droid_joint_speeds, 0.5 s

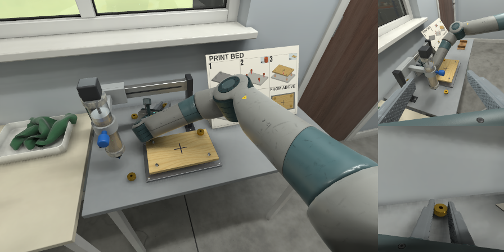R joints 82 4 -121 73 18 -85 -58, 848 -78 26, 87 -39 -29, -41 -91 0, 27. L joints 23 66 29 130 -54 82 -10, 403 311 391, 37 -82 -44, -91 -41 0, 110. Torso joints 603. Base. Head -14 44. Camera 135 -17 572, 70 -17 -70, -24 -97 0

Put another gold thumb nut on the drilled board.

[0.30, 0.31, -0.10, 1.06, -0.07, -0.23, -0.06, 1.00, 0.00, 0.00, 0.00, 0.00, 0.00, 0.00, 0.00, 0.14, 0.001, 0.000, 0.000, 0.000, 0.00, 0.00]
